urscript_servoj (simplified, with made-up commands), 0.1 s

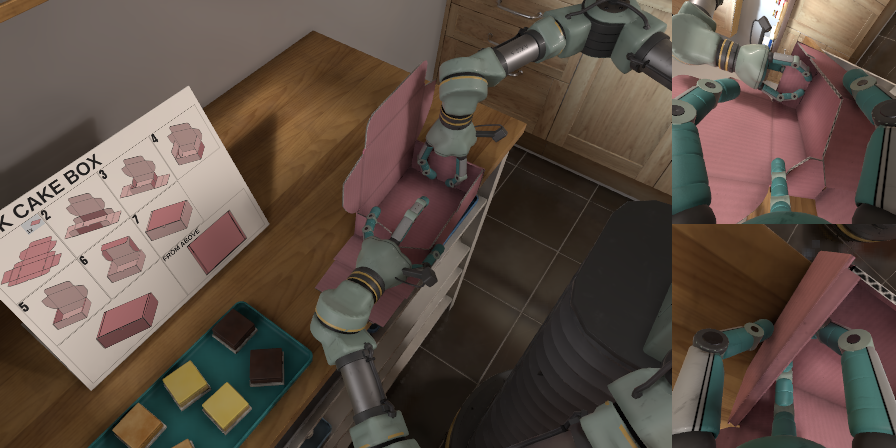R joints 95 25 -103 91 -117 98 121, 529 -120 886, 0 -5 -100, -7 100 -5, 26, tips 0 -20 147, 19 11 147, -19 11 147. L joints 36 43 -40 97 -64 63 140, 485 82 954, 6 -100 -6, -80 -2 -61, 118, tips 0 67 149, 46 -27 146, -65 -47 147. Torso joints 326. Base. Camera 246 633 1686, 37 -50 -78, -80 -61 1
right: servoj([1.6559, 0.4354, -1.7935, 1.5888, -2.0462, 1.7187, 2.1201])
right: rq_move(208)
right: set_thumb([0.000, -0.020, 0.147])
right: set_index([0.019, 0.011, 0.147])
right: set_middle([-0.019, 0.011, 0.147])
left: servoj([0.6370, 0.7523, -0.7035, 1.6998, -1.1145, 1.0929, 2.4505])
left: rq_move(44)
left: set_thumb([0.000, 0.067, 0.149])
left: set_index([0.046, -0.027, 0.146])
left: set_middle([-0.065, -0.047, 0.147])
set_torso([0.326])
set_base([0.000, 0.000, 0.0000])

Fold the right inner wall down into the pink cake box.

right: servoj([1.6556, 0.4352, -1.7939, 1.5864, -2.0456, 1.7187, 2.1179])
right: rq_move(242)
right: set_thumb([0.000, -0.017, 0.146])
right: set_index([0.013, 0.007, 0.146])
right: set_middle([-0.013, 0.008, 0.146])
left: servoj([0.6349, 0.7496, -0.7085, 1.6897, -1.1107, 1.0990, 2.4614])
left: rq_move(41)
left: set_thumb([0.000, 0.066, 0.149])
left: set_middle([-0.073, -0.041, 0.146])
set_base([0.000, 0.000, -0.0001])
